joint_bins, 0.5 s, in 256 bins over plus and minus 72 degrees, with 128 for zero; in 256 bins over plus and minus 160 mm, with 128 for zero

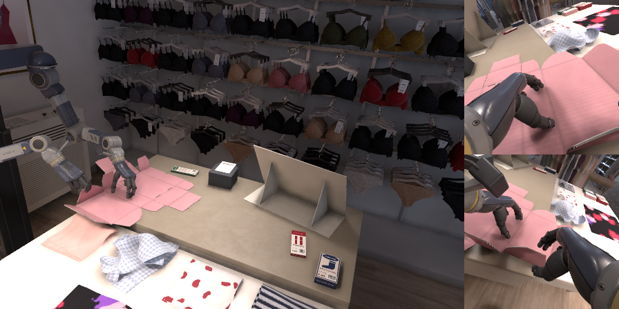R joints 18 28 -60 92 7 -69 56, 512 14 76, 2 31 -95, 100 -5 0, 43, tips 15 18 124, 24 76 125, 7 77 125, -10 40 66, -21 39 59. L joints 23 28 -35 69 28 -50 14, 610 130 20, 6 -38 -93, -100 -4 -4, 77, tips 15 -1 125, 24 -93 126, 6 -93 126, -10 -40 66, -22 -39 60. Torso joints 682. Base. Camera 1592 -785 820, -40 82 -41, 88 46 7

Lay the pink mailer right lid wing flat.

128 124 127 122 124 135 128 105 128 126 128 128 128 129 128 127 128 128 128 129 128 128 128 128 128 128 128 128 128 128 166 129 129 128 128 128 128 128 128 128 128 128 128 128 128 128 128 128 128 128
